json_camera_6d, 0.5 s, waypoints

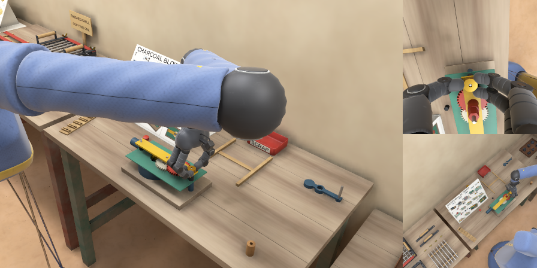R -30 117 1239, -4 83 56, -79 32 -53, 16, tips 0 -22 158, 15 16 160, -15 17 159. Base. Camera 889, 4 -83 -56
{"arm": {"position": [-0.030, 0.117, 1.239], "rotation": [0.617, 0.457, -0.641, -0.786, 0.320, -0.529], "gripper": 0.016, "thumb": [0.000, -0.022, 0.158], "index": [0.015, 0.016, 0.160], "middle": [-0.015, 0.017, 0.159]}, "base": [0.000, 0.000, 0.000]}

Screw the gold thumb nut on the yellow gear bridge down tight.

{"arm": {"position": [-0.030, 0.116, 1.238], "rotation": [0.105, 0.560, -0.822, -0.994, 0.026, -0.109], "gripper": 0.001, "thumb": [0.000, -0.018, 0.156], "index": [0.015, 0.011, 0.158], "middle": [-0.015, 0.013, 0.158]}, "base": [0.000, 0.000, 0.000]}
